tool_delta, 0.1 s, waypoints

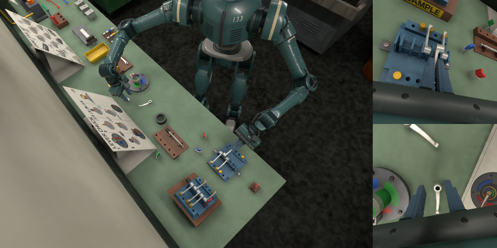R -395 1015 673, 16 99 -6, -33 0 -94, 34. L 136 992 346, -68 62 -39, -64 -24 73, 4. Base. Camera 1062, -7 90 44, 100 7 0

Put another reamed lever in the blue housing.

R500500500500500500500 L495497504502500502496 B500500500
